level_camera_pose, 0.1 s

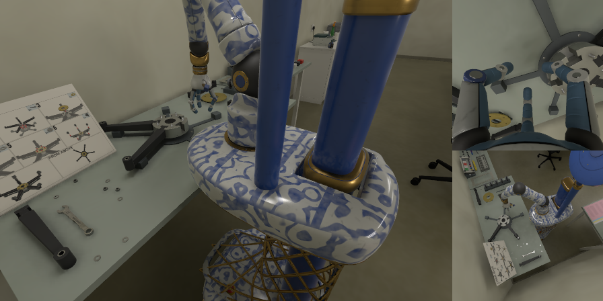R -121 396 920, -5 100 -2, -98 -5 17, 56, tips 0 -36 147, 31 18 147, -31 18 146. Base. Camera 1296, -2 56 83, 100 3 0
R470599480495600498402495517056t500500500i500500500m500500500 B500500500

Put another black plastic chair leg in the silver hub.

R479599489496600499406496533056m499501500
